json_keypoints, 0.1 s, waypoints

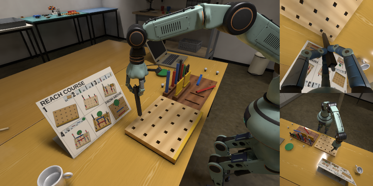R 520 382 970, 0 1 -100, 3 100 1, 6, tips 0 -5 143, 13 4 146, -13 3 146. Base. Camera 182 848 1373, 47 -67 -58, -82 -57 -1
{"arm": {"points": [520.8, 380.8, 1090.1, 520.0, 368.6, 970.0, 520.7, 394.5, 970.2], "thumb": [0.0, -5.5, 143.0], "index": [13.3, 3.6, 145.5], "middle": [-13.3, 3.2, 145.6]}, "base": [0.0, 0.0, 0.000]}

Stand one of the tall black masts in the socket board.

{"arm": {"points": [519.3, 414.0, 1066.7, 519.9, 404.0, 946.7, 520.4, 424.0, 946.7], "thumb": [0.0, -1.1, 140.4], "index": [-2.4, -1.6, 137.2], "middle": [2.5, -1.7, 137.3]}, "base": [0.0, 0.6, 0.000]}
